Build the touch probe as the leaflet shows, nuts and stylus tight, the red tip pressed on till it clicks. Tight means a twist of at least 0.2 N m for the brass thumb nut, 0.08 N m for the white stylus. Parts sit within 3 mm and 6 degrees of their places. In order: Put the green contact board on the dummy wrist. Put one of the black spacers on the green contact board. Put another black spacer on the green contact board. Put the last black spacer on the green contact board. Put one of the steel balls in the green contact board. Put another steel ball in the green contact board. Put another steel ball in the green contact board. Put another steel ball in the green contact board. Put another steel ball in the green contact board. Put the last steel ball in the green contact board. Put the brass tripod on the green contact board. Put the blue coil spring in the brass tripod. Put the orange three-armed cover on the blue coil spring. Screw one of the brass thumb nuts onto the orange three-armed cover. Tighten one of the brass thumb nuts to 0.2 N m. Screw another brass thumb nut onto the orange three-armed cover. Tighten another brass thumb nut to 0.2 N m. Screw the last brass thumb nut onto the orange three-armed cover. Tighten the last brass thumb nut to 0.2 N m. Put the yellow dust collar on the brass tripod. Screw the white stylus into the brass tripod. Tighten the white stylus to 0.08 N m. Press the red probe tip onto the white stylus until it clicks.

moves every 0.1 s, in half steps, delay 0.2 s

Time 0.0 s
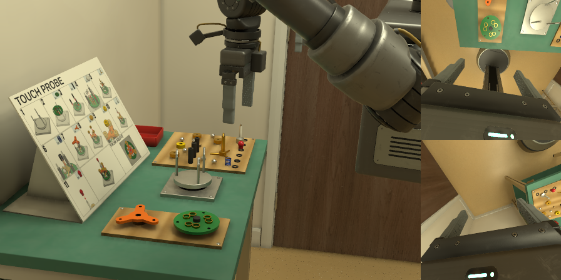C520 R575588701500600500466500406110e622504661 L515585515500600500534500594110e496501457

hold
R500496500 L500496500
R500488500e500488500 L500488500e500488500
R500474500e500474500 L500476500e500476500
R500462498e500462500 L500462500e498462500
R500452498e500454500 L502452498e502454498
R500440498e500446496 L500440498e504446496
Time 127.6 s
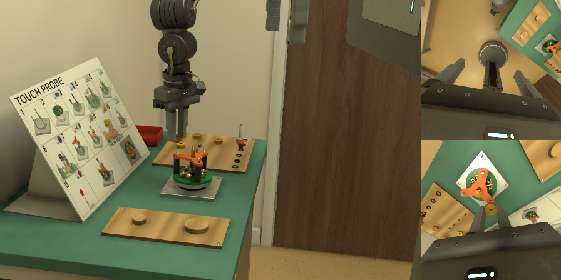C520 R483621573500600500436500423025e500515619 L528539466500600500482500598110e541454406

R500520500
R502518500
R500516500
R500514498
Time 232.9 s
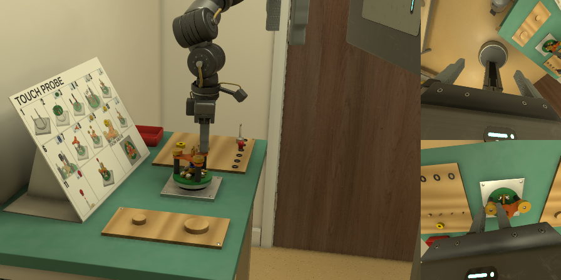C520 R500628579500600500497500400024e512534632 L528539466500600500482500598110e541454406

hold
R500500500500486500500
R500500500500460500500
R500500500500428500500
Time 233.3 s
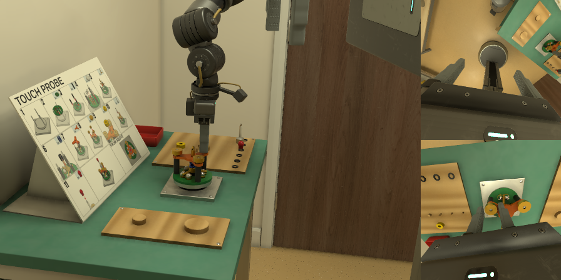C520 R500628579500600500499500400032e512534632 L528539466500600500482500598110e541454406

R500500500500400500500
R500500498500380500500e494488499
R500500498500372500500
R500498498500368500500
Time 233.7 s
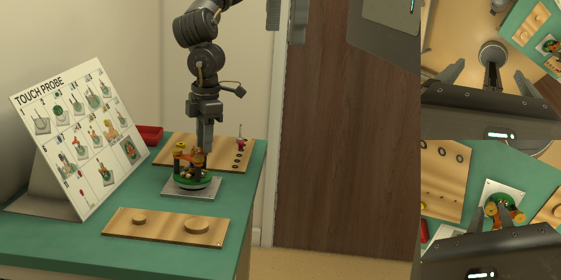C520 R500628579500600500555500416032e512533632 L528539466500600500482500598110e541454406

R502498500500370500500
R500498500500372500500
R500500502500372500500e496490498
R500500500500372500500
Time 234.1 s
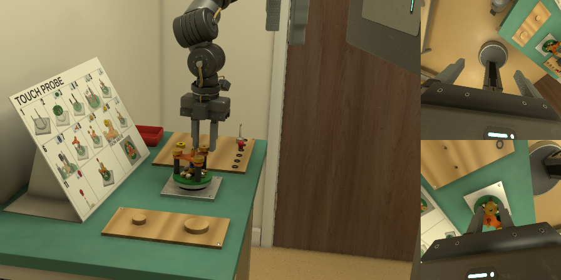C520 R500628579500600500599500488032e511532632 L528539466500600500482500598110e541454406

R500500500500370500500
R500500498500370500500e494488497
R500500500500370500500
R500498500500370500500
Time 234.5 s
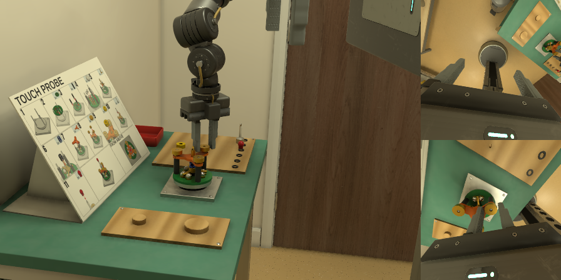C520 R500628579500600500575500566032e510530631 L528539466500600500482500598110e541454406

R500500500500370500500
R500498500498372500500e493486495
R502500500500372500500
R502500500500370500500
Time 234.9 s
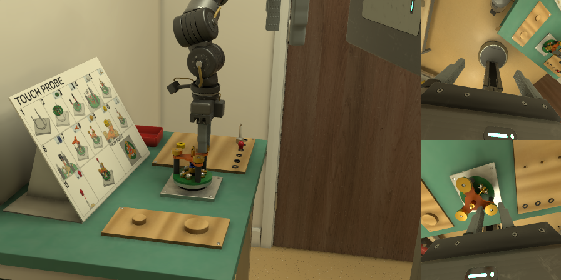C520 R499628579500600500499500600032e509528631 L528539466500600500482500598110e541454406

R500500500500368500500
R500500500498370500500
R500500500500372500500e494486499
R500500500500372500500
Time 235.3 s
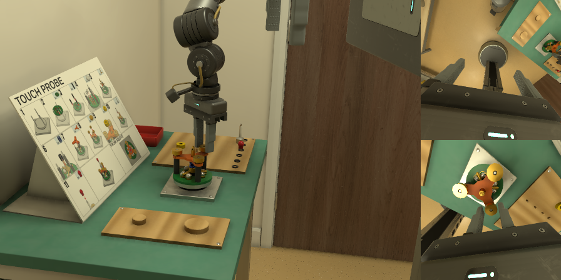C520 R500628579500600500417500556032e508526630 L528539466500600500482500598110e541454406

R500498500500370500500
R500500500500370500500e494486497
R500500500500368500500
R500500500500388500500
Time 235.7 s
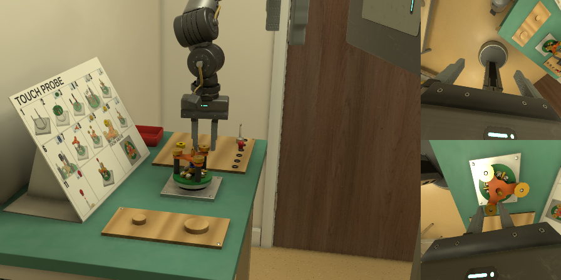C520 R500628579500600500401500485032e507524629 L528539466500600500482500598110e541454406

R500498500500420500500
R500498500500456500485
R500500500500480500500
hold
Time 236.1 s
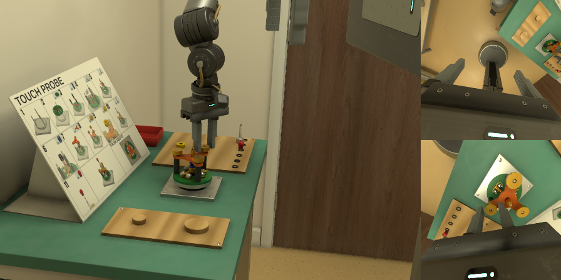C520 R499628579500600500425500434032e506522628 L528539466500600500482500598110e541454406

hold
hold
hold
R500500500500514500500
R500500500500540500490
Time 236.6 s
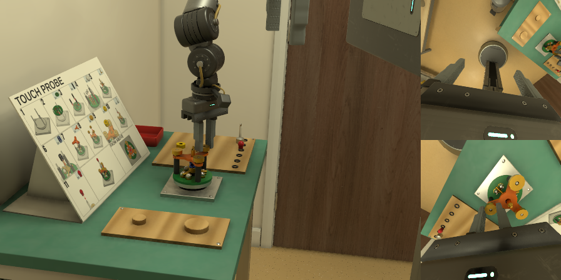C520 R500628579500600501427500431024e506522628 L528539466500600500482500598110e541454406

R500500500500572500500
R500500500500602500500e505506506
R500500498500620500500
R500500498500628500500
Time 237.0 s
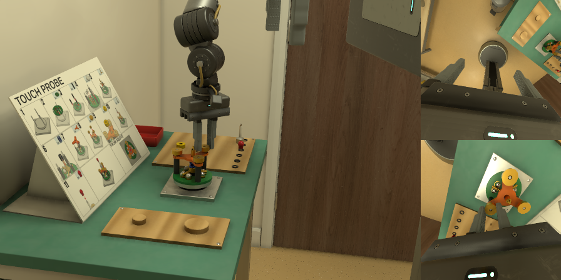C520 R500628579500600500406500466024e506523629 L528539466500600500482500598110e541454406

R500500498500630500500e504508504
R500500498500630500500
R500500498500630500500
R500500500500632500500
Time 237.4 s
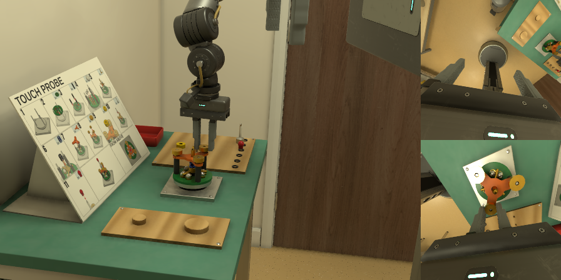C520 R500628579500600500412500548024e507525629 L528538466500600500482500598110e541454406

R500500500500630500500
R500500500500630500500e504508504
R500500500500630500500
R500500500500630500500
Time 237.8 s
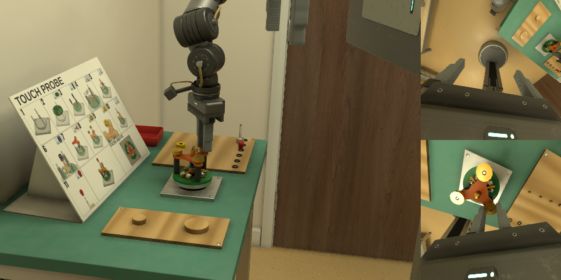C520 R500628579500600500479500598024e509528631 L528539466500600500482500598110e541454406

R500500500500630500500
R500500500500628500500e502504500
R500500500500630500500
R500500500500630500500
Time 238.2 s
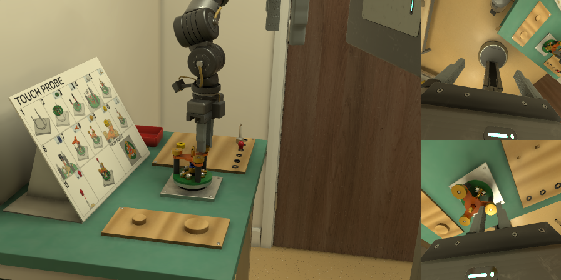C520 R500628579500600500560500580024e510529632 L528538466500600500482500598110e541454406

R500500500500632500500
R500500500500630500500
R500500500500628500500
R500500500500630498500e502506500
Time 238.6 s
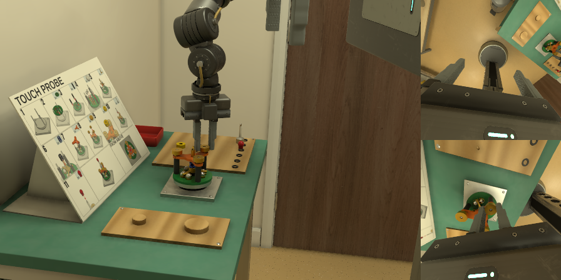C520 R500628579499600500600500507024e511531632 L528539466500600500482500598110e541454406

R500500500500630498500
R500500500500630500500
R500500500500630500500
R500500500500630500500e502506500
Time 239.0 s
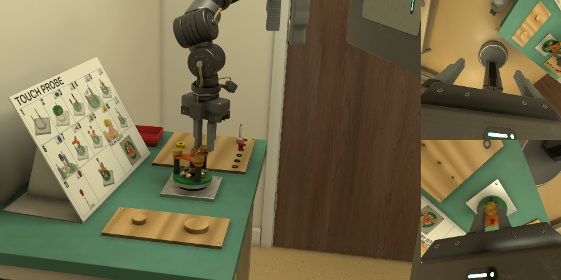C520 R500628579500600500571501429024e512533632 L528539466500600500482500598110e541454406

R500500500500612500500
R500500500500580500500
R500500500500546500500
hold
